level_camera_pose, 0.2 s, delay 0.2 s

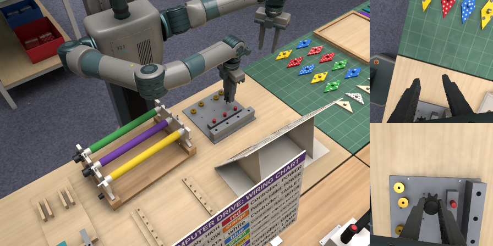R 135 977 976, 0 100 0, 48 0 -88, 28. L 304 843 1122, 0 100 0, 86 0 -51, 45. Base. Camera 1902, -4 76 65, 100 6 0
R534744494500600500548500412028 L576711530500600500586500449045 B500500500

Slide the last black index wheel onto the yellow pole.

R531722492500600500548500412000
